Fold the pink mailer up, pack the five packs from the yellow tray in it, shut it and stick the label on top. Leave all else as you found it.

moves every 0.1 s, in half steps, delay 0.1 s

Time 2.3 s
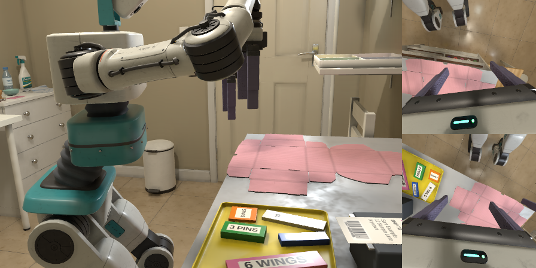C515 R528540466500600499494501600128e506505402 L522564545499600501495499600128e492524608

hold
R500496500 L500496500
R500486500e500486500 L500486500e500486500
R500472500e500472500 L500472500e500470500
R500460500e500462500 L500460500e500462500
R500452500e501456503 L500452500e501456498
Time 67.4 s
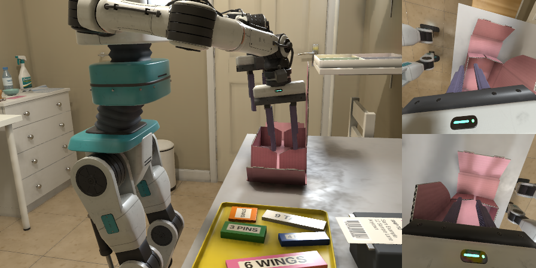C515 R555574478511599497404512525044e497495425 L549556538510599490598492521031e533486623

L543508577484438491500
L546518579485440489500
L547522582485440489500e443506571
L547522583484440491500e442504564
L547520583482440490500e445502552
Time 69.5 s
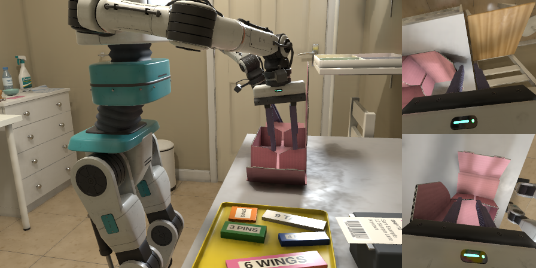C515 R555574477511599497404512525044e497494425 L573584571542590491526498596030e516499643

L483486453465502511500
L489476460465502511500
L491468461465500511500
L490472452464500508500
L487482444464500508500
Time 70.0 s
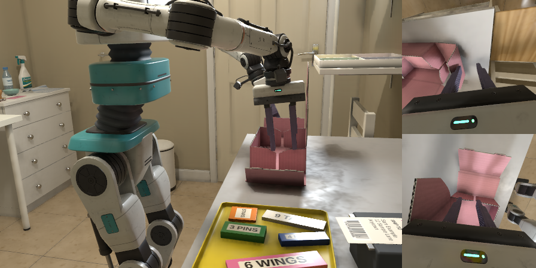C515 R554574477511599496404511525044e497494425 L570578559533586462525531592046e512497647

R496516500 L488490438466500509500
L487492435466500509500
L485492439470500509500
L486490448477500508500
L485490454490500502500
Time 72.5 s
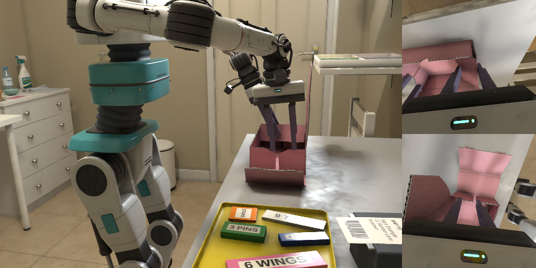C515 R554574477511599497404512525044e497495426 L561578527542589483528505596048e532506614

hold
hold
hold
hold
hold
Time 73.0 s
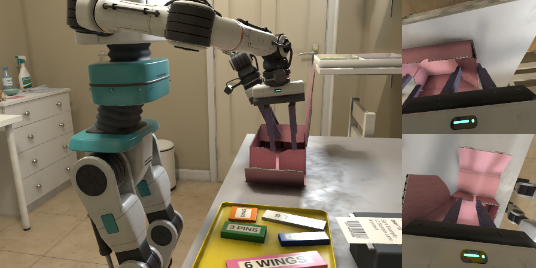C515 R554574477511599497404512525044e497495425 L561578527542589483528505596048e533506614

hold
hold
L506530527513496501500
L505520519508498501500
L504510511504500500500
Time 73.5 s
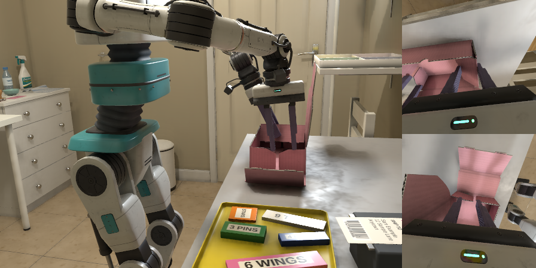C515 R554574477511599497404512525044e497495425 L561578527542589483528505596048e532506614

L502500505502500501500
L502492501496498505500
L501488498491498507500
L500486496489500506500
L500490496491500505500
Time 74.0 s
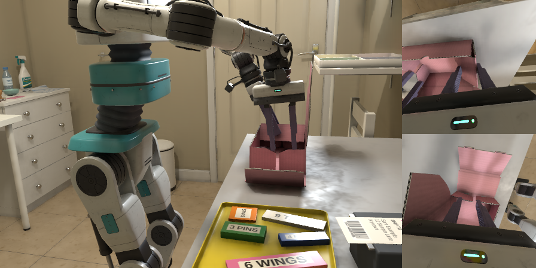C515 R554574478511599496404511525044e497494425 L561576528539589478527512596046e531505617

hold
hold
hold
L504496500498502499490
L506492501498502499490
L507494503500502500490
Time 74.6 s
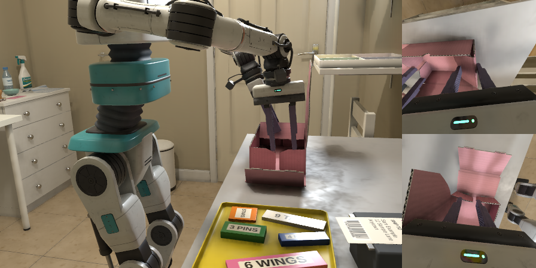C515 R554574477511599496404511525044e497494425 L561575528537589474527516595046e530505620

R497516501 L505500504503502499490
L505504504505500498490
L504506500508500497500
L502514496511500496500
L501522494512500497497
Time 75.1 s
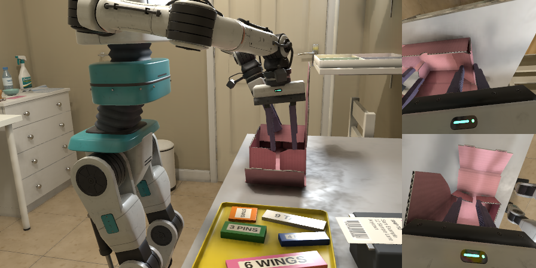C515 R554574478511599496404511525044e497494426 L562574529538590477528513595029e531504619

L500532496514500497500
L500540496514502497496e511508464
L499546497513502499500
L499550497
hold
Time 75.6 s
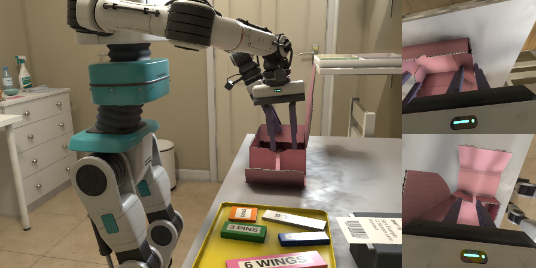C515 R554574478511599496404512525044e497495426 L562575529542589486527503596031e534504613

L499550497507502503500
hold
hold
hold
hold
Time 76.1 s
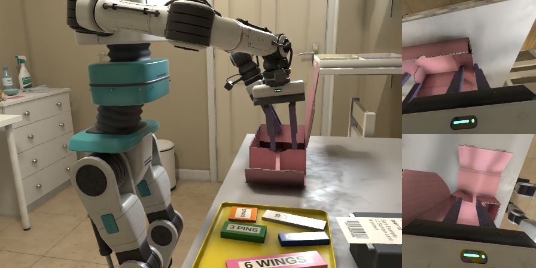C515 R554574478511599496404512525044e497495426 L562575529543589486527502596031e534504612

hold
hold
hold
R498512499501500503508 L499536497503502503500
R501510498501500498500 L499524497501502503500
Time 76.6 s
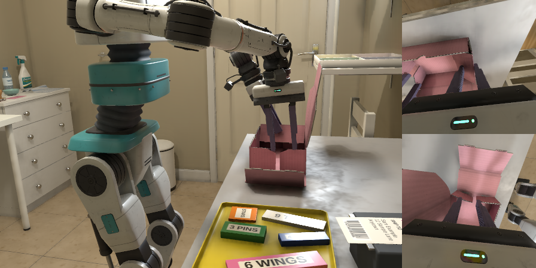C515 R554574478511599496404512525044e497495426 L562575528543589487527501596031e534504612

R501508498499500497500 L498512499
R503508497499500497500 L500504500497500503500
L499498502487502505500
L500496504479500508500
L498498504471500511500
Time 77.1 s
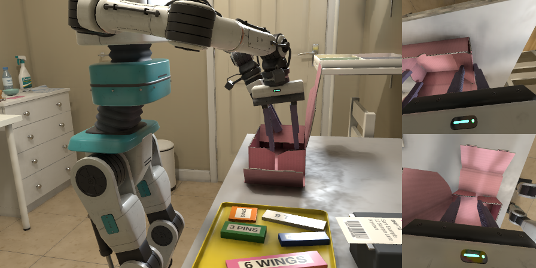C515 R555574477513599496404514525052e496494425 L562574529541589481528508596028e532504617

L498498506471500511500
L499498506476500509500
L502498505484500506500
L501500503492500503500
hold
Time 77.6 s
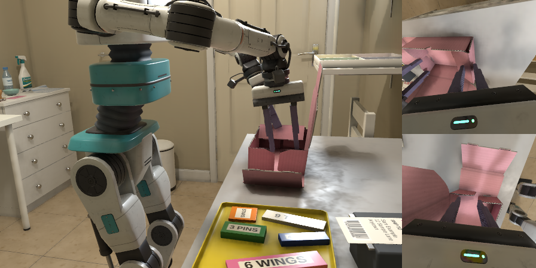C515 R555575477514599496404514525052e496495425 L562573530533585460526533591026e525504630

hold
R500496500
R498490504
R498496519501502503500
R495508537501506507500
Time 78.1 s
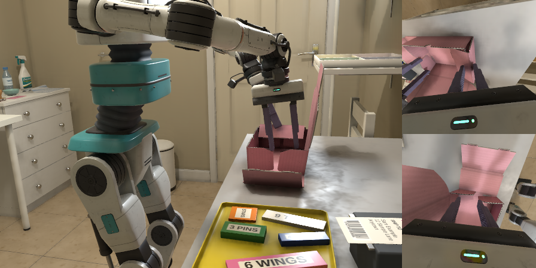C515 R554573478513599496404514525052e496494425 L562573530533585459526534591026e524504631

R481526544503504512500
R468544543504502515500
R472560529503500512500
R480572515502500510500
R486584503501500507500e500534515
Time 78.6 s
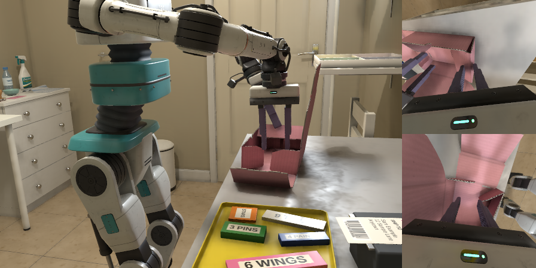C515 R550578488503600499404504528052e501498432 L562572530533585459526534591026e524504631

R498566499 L504506502
R498534499
R498522499
R500516500
hold
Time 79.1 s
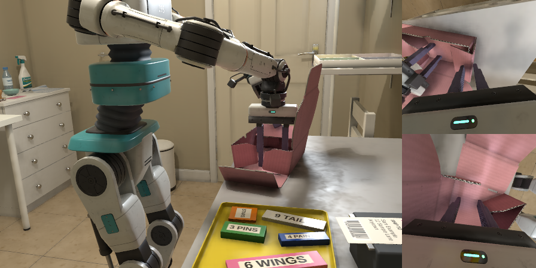C515 R549590488501600500404501528052e500503434 L562572530533585458526534590027e524504631

hold
L502506501502512501500
L501506498499524502500
L499506493499526502500
L496506489500520500500e506488496
R500516500500500500500 L494508489503512499500
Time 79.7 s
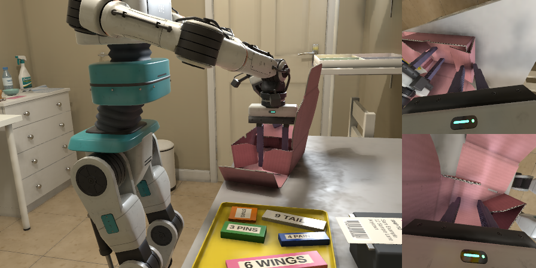C515 R549590488500600499404501528052e500503434 L562572529526585454538535586027e524502632

L496510489508504497500
L497514492513502495500
L498516495516500494500
hold
hold
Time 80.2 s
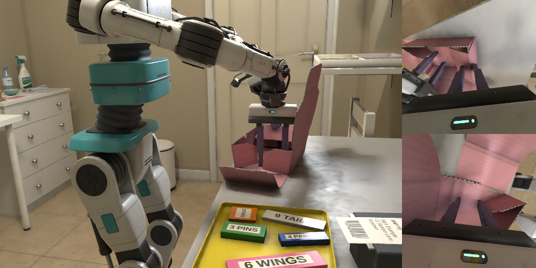C515 R549590488500600499404501528052e500503435 L560573527528587459543527586027e527501628

hold
R500508500
R500498500
R506486501
R512472503
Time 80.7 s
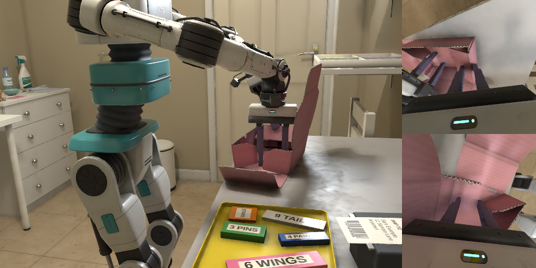C515 R549590488500600499404500528052e500503434 L560573527528587459543526586027e527502627

R512452503
R504434502
R492424492500504500500
R482426481500508500500
R465448465498514499500
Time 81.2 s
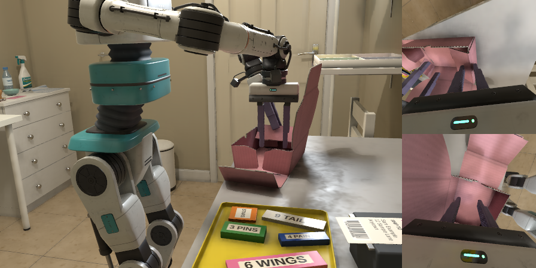C515 R549573488501600499405501530052e501497432 L560573527528587459544526586027e527501627

R453474453499518497500e464478443
R455492452499518497500
R466502459500516500500
R484506478499510502500
R497506492
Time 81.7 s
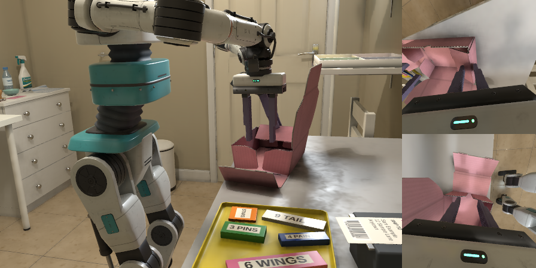C515 R538568477503600498410504544052e491492418 L560573527528587460544526586027e527502627

R501506498
hold
hold
hold
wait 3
R503502499
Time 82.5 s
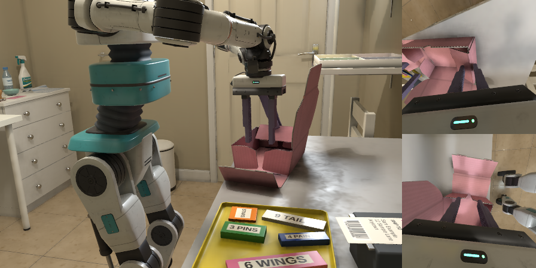C515 R538569476503600498410503544052e491492418 L560573527528587460544526586027e527502627

hold
R502502501
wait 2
R500512500
R500522500
R500524500
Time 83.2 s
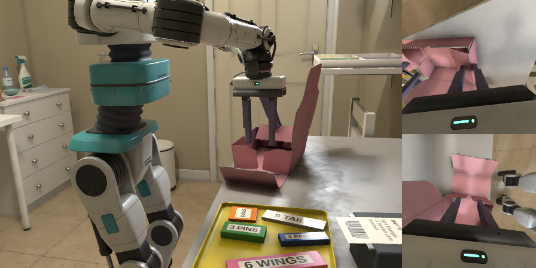C515 R538570477503600498410503544052e491493418 L560573527528587460544526586027e527502627

R500520500
R501516498
R500518500
hold
hold
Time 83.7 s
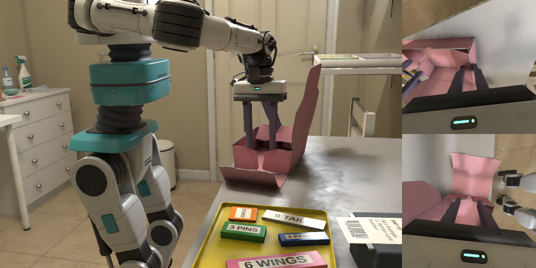C515 R539573476503600498410503544052e491494419 L561573527528587460544526586027e528502627

hold
R496516500500502500487
R496518500
R497520501 L500512500499500502500
R497522501 L499510502496500505500
R498516499 L496502498490500509500
L497496497485500509500
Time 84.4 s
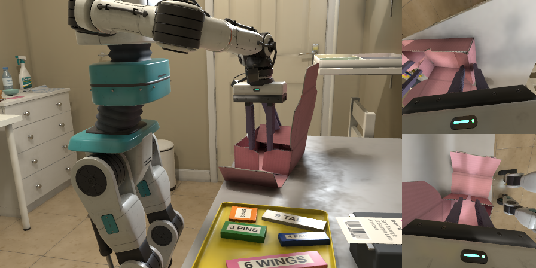C515 R539574477503600498411504545038e491495419 L561574527527587458543528586027e527502628

L499494497486500507500
L502494496489500504500
L502496496
hold
hold
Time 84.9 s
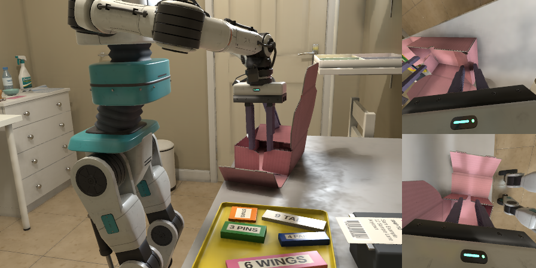C515 R539574477503600498411504545038e491495419 L560573527523584450541538583027e524502632

R496516498501498503500 L499498497489500506500
R496516498502498505500 L499496497478500510500
R496516498502500505500 L498498499476500511500
R498518499502500505500 L499498497480500511500
L501498498489500506500
